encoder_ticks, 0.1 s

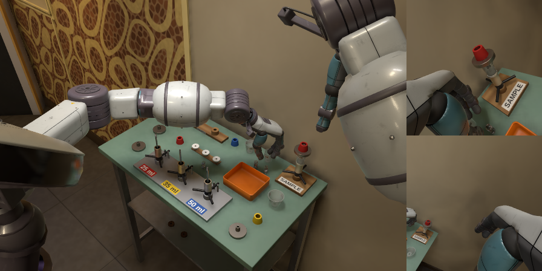R joints 114 37 -47 107 67 -115 55, 678 -143 545, 0 0 -100, 100 0 0, 119, tips 21 -13 152, 30 130 154, 6 130 155. L joints 97 41 -81 83 63 -53 28, 884 177 85, 0 0 -100, -94 33 0, 23, tips 21 -37 153, 34 -80 154, 9 -80 154. Torso joints 482. Base. Camera 120 -386 934, 50 59 -63, 75 -66 -2
3343,2464,1515,3269,2806,737,2669,119,21,-13,152,30,130,154,6,130,155,3151,2519,1125,2997,2760,1444,2362,23,21,-37,153,34,-80,154,9,-80,154,482,0,0,2048

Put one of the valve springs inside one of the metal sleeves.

3343,2464,1514,3269,2806,737,2669,119,21,-13,152,30,130,154,6,130,155,3148,2518,1124,2998,2755,1446,2366,23,22,-36,153,34,-80,154,9,-80,154,482,0,0,2048
